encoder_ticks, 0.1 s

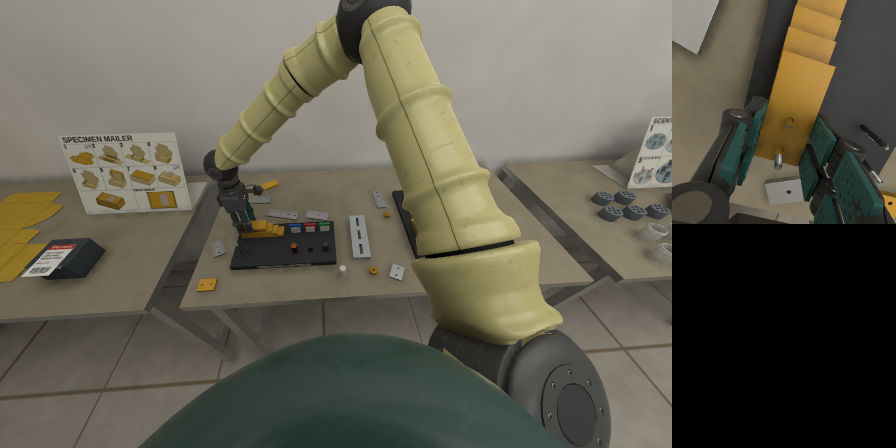R joints 123 13 39 99 -55 -49 -8, 739 -11 80, 0 0 -100, -91 41 0, 40. Torso joints 655. Base. Head -28 47. Camera 121 -37 652, 60 -32 -73, -47 -88 0
3452,2192,2489,3179,1426,1489,1954,40,655,0,0,2048,1730,2585

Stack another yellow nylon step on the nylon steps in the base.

3443,2190,2487,3178,1419,1494,1958,55,655,0,0,2048,1731,2585
